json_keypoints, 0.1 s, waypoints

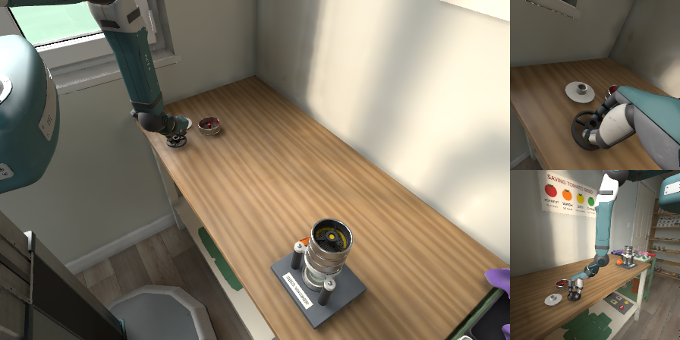R 363 421 25, -15 29 -95, 89 46 0, 8, tips 15 31 124, 15 64 125, 7 45 62. Camera 259 -436 718, 30 62 -72, 90 -43 0
{"arm": {"points": [381.1, 386.1, 138.4, 350.6, 414.1, 24.9, 375.5, 427.1, 24.9], "thumb": [15.2, 31.3, 124.1], "index": [15.1, 64.1, 125.3], "middle": [6.6, 44.6, 62.5]}}

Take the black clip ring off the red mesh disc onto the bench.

{"arm": {"points": [381.3, 386.6, 134.1, 354.2, 416.4, 20.6, 372.0, 425.7, 20.6], "thumb": [16.1, 38.2, 122.3], "index": [16.1, 56.9, 123.6], "middle": [6.6, 44.2, 62.7]}}
